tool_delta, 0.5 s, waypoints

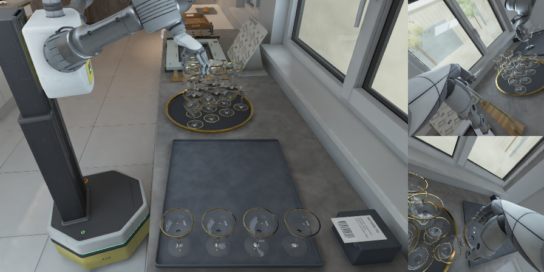R -34 434 1053, 0 100 -1, 84 0 -54, 73, tips 11 6 134, 25 93 136, 7 99 136, -11 97 131. L -226 320 1595, 28 95 -12, -87 31 38, 104, tips 9 10 133, 25 -112 135, 6 -113 135, -11 -113 131. Base. Camera 704, 0 58 81, 100 0 0

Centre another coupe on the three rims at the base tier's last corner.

R549484517501501502485t499510500i499494500m499497500r500497500 L500500500i500500500m500500500 B500500500
